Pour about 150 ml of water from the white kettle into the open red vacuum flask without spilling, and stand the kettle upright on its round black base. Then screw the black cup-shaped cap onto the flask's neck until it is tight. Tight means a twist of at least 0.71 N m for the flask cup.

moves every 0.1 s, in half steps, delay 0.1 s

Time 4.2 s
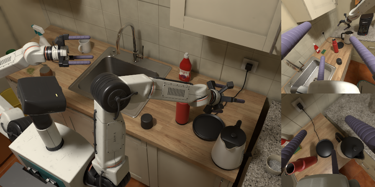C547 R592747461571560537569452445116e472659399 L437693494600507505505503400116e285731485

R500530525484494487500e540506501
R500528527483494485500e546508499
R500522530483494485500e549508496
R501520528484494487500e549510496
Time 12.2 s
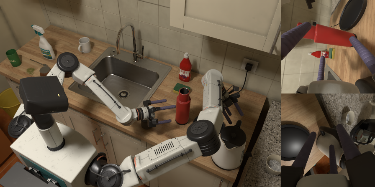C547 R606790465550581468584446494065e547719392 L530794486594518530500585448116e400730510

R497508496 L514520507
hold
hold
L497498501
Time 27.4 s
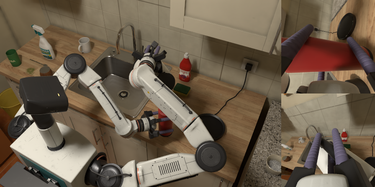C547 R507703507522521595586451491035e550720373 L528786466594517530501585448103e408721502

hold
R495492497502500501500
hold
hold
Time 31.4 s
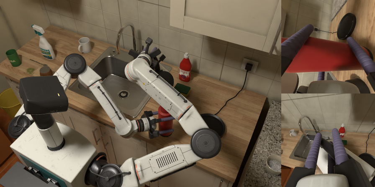C547 R503714516525539589581441503035e546712386 L528787466594517530502585448103e408721502

R486522513484498492500e489494535
R489516508487500495500
R492510503488500496500
R491504500491500495500
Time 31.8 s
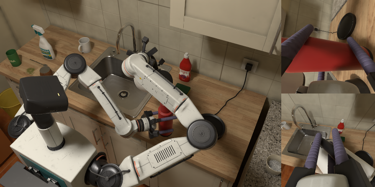C547 R501721519527547584578438510035e544710391 L528787466594517530501585448103e408721502

hold
hold
R496492495496500498500
hold
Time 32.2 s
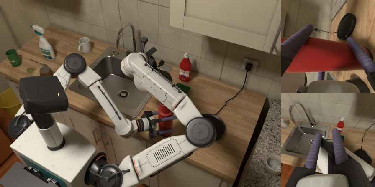C547 R501722520527548583577438511035e544710392 L528786466594517530502585448103e408721502

hold
R495498504492500498500
R500506513487500495500
R503512524484500492500
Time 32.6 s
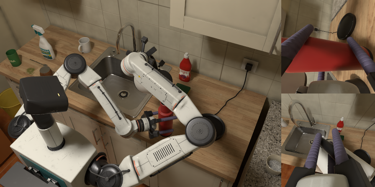C547 R502723521528551581577437514035e542708394 L528786466594517530502585448103e408721502

R507520533480500490500
R509524539476500490500
R511526540474500489500
R515528535474500489500
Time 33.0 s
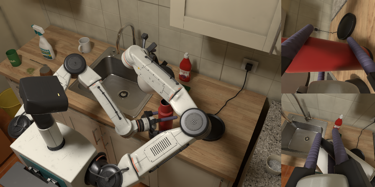C547 R504729529531561573572435523035e537705403 L528787466594517530502585448103e408721502

R522528532474500489500
R532530526472500488500
R543534518472500488500
R557538507474500489500
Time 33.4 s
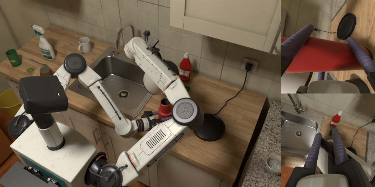C547 R512737537537570561567434535035e532704411 L528786466594517530502585448103e408721502

R569542498474500489500
R575544485474500489500
R579548474474502489500 L494494499
R576550463474502489500 L487490507502500501500
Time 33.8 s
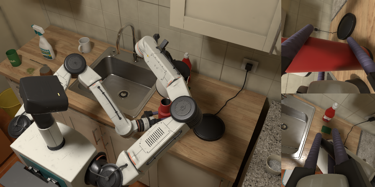C547 R528749537541576550562436546035e534707411 L528787466594517530501585448103e408720502

R571552456474500489500e513522496 L480482517
R564554447474500489500e515522492 L471474530504500500500
R561556444474502489500e513516489 L463470541505500498500
R561556444474502489500e509512491 L454464550507500499500
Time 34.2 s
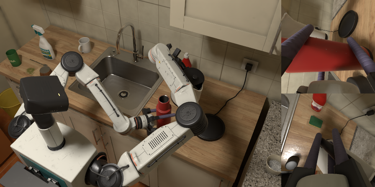C547 R545763528547579540557439554035e539712406 L524783471594516530501586449103e400717506

R562560447474502489500e507512495 L447460558507500499500
R565560453476502490500e505516503 L444464563507500499500
R565560457476502490500e503518506 L442474567509500500500
R560560463478502491500e500518513 L442484567509500500500
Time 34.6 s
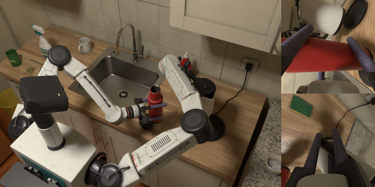C547 R561778518552580529554443562035e543717402 L513777485594515531501589454103e383711511

R550558470480500492500e499520520 L442492567509500500500
R533552476481500493500e497520523 L440502568510500498500
R515544483485502494500e492514528 L440508568510500498500
R502532492e491512531 L440514568509500500500
